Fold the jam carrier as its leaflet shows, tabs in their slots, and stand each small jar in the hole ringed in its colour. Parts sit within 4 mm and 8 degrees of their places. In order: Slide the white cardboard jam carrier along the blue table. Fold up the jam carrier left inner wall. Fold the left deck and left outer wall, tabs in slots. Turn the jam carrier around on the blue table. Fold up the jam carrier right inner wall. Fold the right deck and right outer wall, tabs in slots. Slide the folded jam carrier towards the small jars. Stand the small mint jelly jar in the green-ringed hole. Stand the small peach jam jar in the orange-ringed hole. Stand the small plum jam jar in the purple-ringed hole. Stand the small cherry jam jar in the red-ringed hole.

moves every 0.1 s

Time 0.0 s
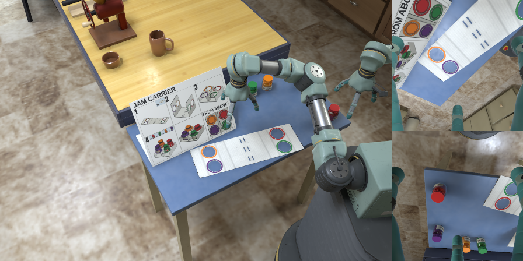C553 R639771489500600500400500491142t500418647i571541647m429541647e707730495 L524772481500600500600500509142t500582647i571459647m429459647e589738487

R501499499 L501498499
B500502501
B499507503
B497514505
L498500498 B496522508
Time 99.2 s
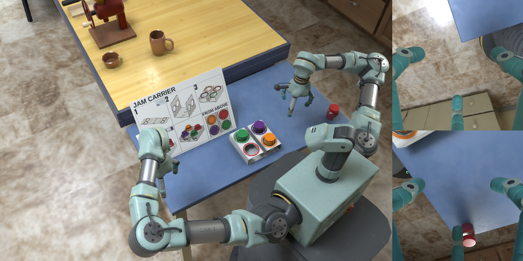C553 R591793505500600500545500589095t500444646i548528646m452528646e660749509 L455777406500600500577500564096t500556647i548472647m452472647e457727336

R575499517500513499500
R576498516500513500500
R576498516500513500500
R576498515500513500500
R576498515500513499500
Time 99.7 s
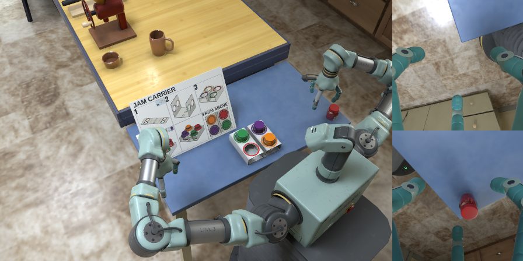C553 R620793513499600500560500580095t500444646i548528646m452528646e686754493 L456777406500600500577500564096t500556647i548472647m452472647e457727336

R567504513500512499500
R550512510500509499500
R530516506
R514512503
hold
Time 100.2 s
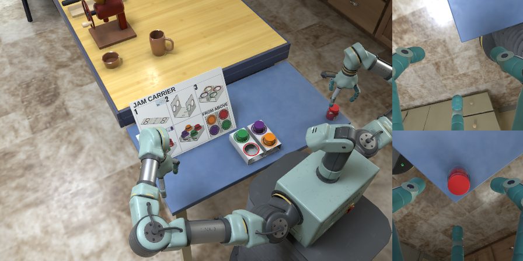C553 R639797517500600500568500573095t500444646i548528646m452528646e696760482 L456777406500600500577500564096t500556647i548472647m452472647e457727336

R501501499
hold
R500499498500501500500
hold
hold
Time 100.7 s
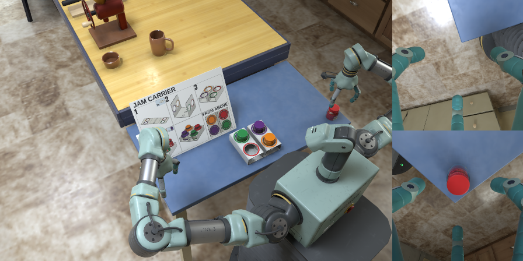C553 R639798517500600500569500572095t500444646i548528646m452528646e697760482 L456777406500600500577500564096t500556647i548472647m452472647e457727336

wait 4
R500498499
hold
hold
R501507499t500502500i498499500m502499500
R501516500t500506500i493496500m507496500
R502526500t500504500i497498500m503498500
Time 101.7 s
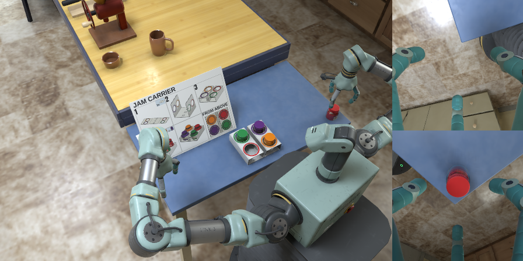C553 R639801518500600500569500572088t500448646i545526646m455526646e697760482 L455777406500600500577500564096t500556647i548472647m452472647e457727336

R501530500i497498500m504498500e503508496
R501530500t500507500i492495500m508495500
R500527500i493496500m507496500
R500520500t500508500m501499500
R500515499i495497500m506497500
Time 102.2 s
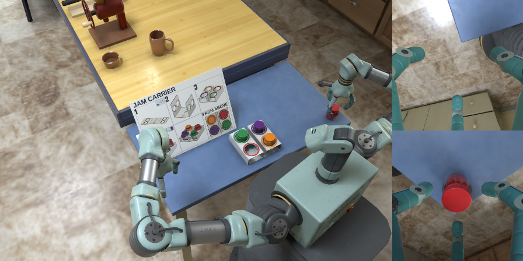C553 R640812518500600500569500572072t500456647i538522646m461522646e698763480 L456777406500600500577500564096t500556647i548472647m452472647e457728336

R500509499i497499500m503498500
Rt500509500i491495500m510494500
R500502499t500512500i490494500m510494500
Rt500512500i490494500m510494500
R500501499t500512500i490494500m510494500
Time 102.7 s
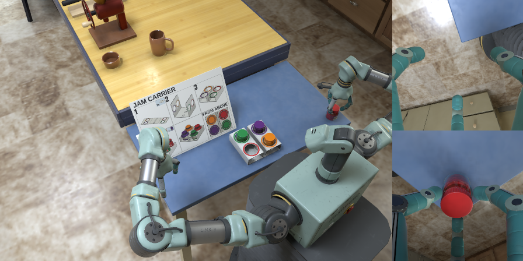C553 R639814518500600500569500572045t500469647i527515647m473515647e698763480 L456777406500600500577500564096t500556647i548472647m452472647e457728336

R500499499t500502499i497498499m503499499
R500489499t500505498i493496497m507496497
R501477499t500508496i490494495m512493494
R500459499t500510497i489494496m513492495
R499446498t500511497i489493496
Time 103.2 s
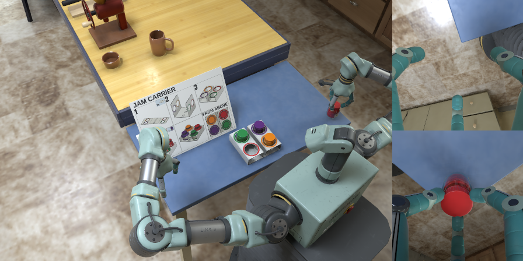C553 R640807518500600500569500572039t500472646i523513645m476514645e698762480 L456777406500600500577500564096t500556647i548472647m452472647e457728336

R498445498
R499454498
R499470499m512492495
R500484499
hold
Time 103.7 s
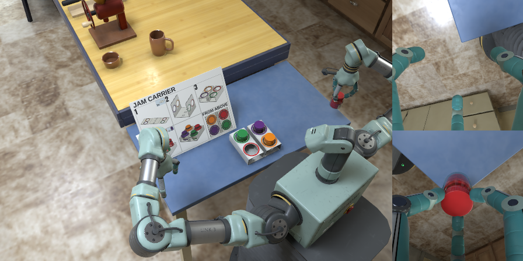C553 R639793518500600500569500572039t500472646i523513646m476514646e695760483 L455777406500600500577500564096t500556647i548472647m452472647e457728336

hold
hold
R489495494500497500500
R477491488500493500500
R459485480500488500500
R447481473500484500500t500510496m511491495e471483531
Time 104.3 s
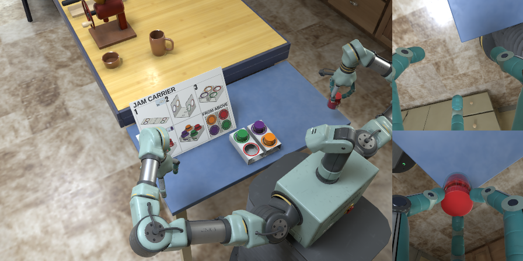C553 R634791515500600500565500576039t500472646i523513646m476514646e693758487 L456777406500600500577500564096t500556647i548472647m452472647e457728336

R438479469501481500500e463477536
R435480466500480500500
R435480465500480500500
R435481464500480500500
R434482464500479500500
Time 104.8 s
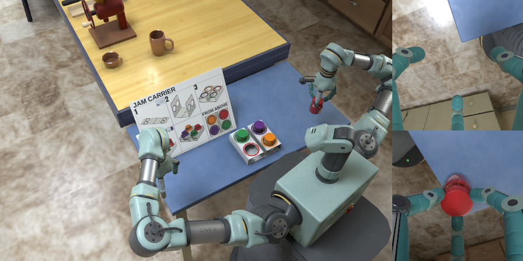C553 R609784502501600501543499590039t500472646i523513646m476513646e675749501 L455777406500600500577500564096t500556647i548472647m452472647e457728336

R432484465500479501500
R430490465499479501500
R430497464499480501500
R431504465499480500500
R432508465499480500500
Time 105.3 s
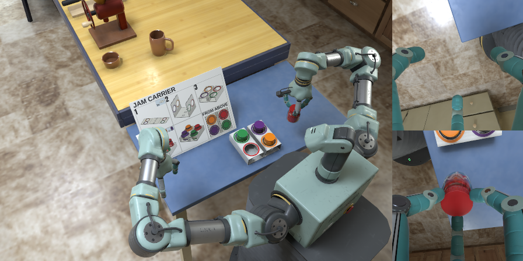C553 R582781488501600501516499599039t500472646i523513646m476513646e644742513 L455777406500600500577500564096t500556647i548472647m452472647e457728336

R433510466500479501500
R433512466500479501500
R434513466500479501500
R435515466500480501500
R440519469499482501500e428512492
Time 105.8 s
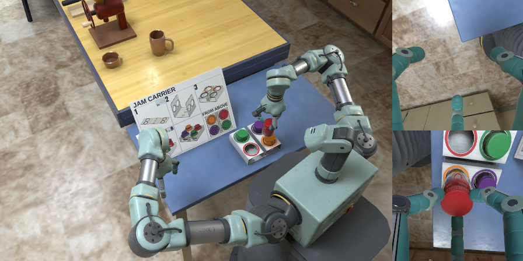C553 R556786474501600501488499599039t500472646i523513646m476513646e611741514 L455777406500600500577500564096t500556647i548472647m452472647e457728336

R449525473499485501500
R466530481500490501500
R483532489500494501500
R495523496
hold
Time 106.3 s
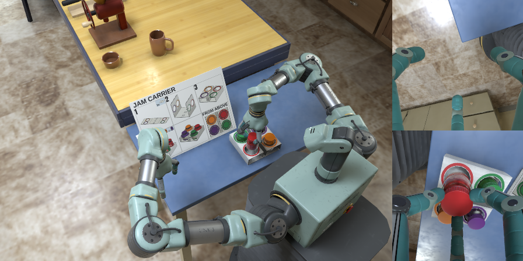C553 R542798467501600500474500597038t500472646i523513646m476513646e595748511 L455777406500600500577500564096t500556647i548472647m452472647e457727336

hold
hold
R501499499
hold
R502502500
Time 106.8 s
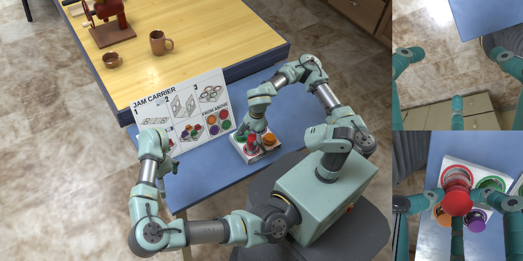C553 R542799467500600500474500596038t500472646i523513646m476513646e595749512 L455777406500600500577500564096t500556647i548472647m452472647e457727336

R502507502i491492496
R502513503
R502517502
R502521500
R502525500
